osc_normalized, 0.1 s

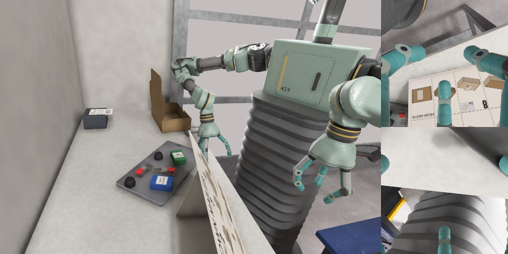R 301 -187 46, 3 36 -93, -90 -40 -18, 135, tips 0 -76 147, 65 38 147, -65 38 147. L 367 211 201, 0 -1 -100, 35 94 -1, 52, tips 0 34 147, 30 -17 147, -30 -17 147. Base. Camera 895 287 549, -62 -65 -44, -75 66 8

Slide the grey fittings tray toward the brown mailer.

[0.006, -0.001, 0.034, 0.000, 0.000, 0.000, -0.86, 0.000, 0.000, 0.000, 0.000, 0.000, 0.000, 0.000, 0.000, 0.000, 0.000, 0.000, 0.000, 0.000, 0.000, 0.000, 0.25, 0.000, 0.000, 0.000, 0.000, 0.000, 0.000, 0.000, 0.000, 0.000, 0.000, 0.000, 0.000]
